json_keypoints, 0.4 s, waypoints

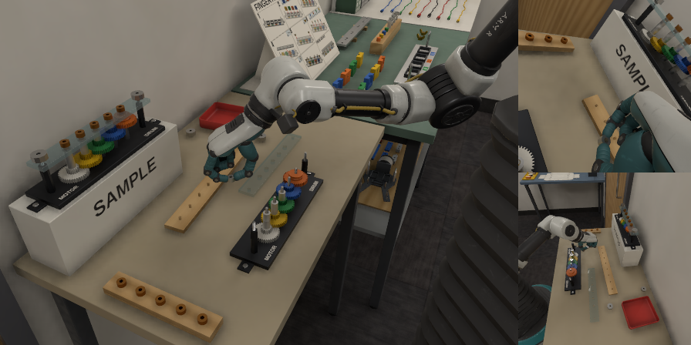R 465 -363 90, 1 0 -100, 99 -11 1, 2, tips 17 34 106, 18 58 108, 7 44 64, -10 42 57, -22 42 52. Base. Camera 605 302 608, -23 -77 -59, -96 28 0
{"arm": {"points": [463.6, -363.2, 209.6, 453.9, -362.3, 89.5, 475.8, -364.6, 89.8], "thumb": [17.3, 34.1, 105.8], "index": [18.3, 57.8, 108.1], "middle": [6.6, 44.4, 64.4], "ring": [-9.6, 41.5, 57.4], "little": [-21.8, 41.6, 51.9]}, "base": [0.0, 0.0, 0.000]}

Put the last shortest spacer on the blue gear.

{"arm": {"points": [393.1, -363.2, 209.2, 383.1, -361.5, 89.2, 402.9, -366.4, 89.2], "thumb": [17.3, 36.7, 104.4], "index": [18.9, 53.8, 105.9], "middle": [6.5, 44.4, 64.3], "ring": [-9.7, 41.7, 57.3], "little": [-21.5, 41.6, 51.8]}, "base": [0.0, -0.1, 0.000]}
